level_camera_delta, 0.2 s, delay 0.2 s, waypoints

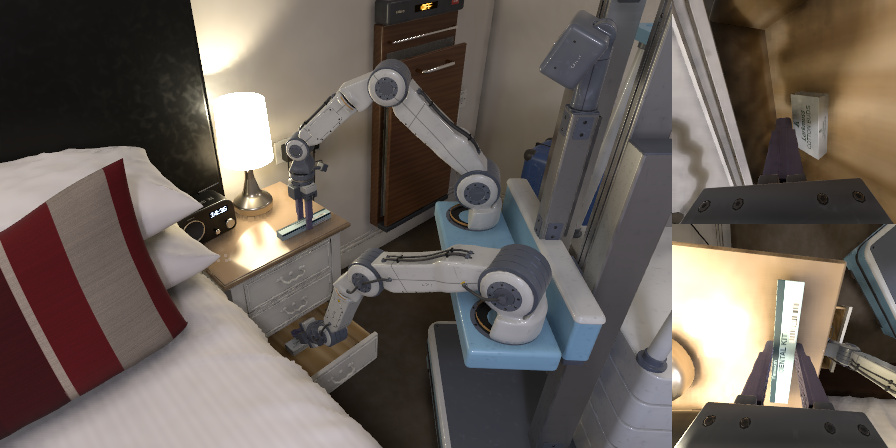R -108 758 1152, 0 100 0, 66 1 -75, 29. L -155 1116 1056, -51 63 58, 41 78 -48, 0. Camera 1155, -1 55 83, 100 2 0

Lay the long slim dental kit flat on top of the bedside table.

R500503500500500500517 L487515514501499500500
